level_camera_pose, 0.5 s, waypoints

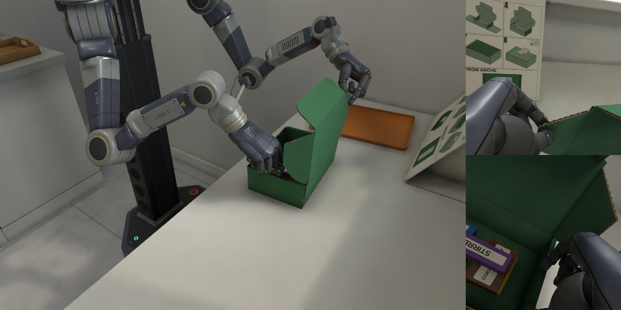R 61 477 630, 11 98 18, 84 1 -55, 33, tips 15 14 124, 16 81 125, 6 44 74, -10 40 66, -21 39 59. L 294 390 798, -32 70 -63, -89 0 45, 0, tips 15 -41 124, 17 -52 125, 6 -43 69, -10 -40 61, -21 -40 55. Base. Camera 565, -2 57 82, 100 4 0
R515619407511598518584501445033t500500500i500500500m500500500r500500500l500500500 L573598450468570437411500545000t500500500i500500500m500500500r500500500l500500500 B500500500

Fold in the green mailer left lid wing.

R515621407511598517584500445030i500499500l500500499 L568597450492571430401500511000t505468483i507533480m500500495r500500497l500499497
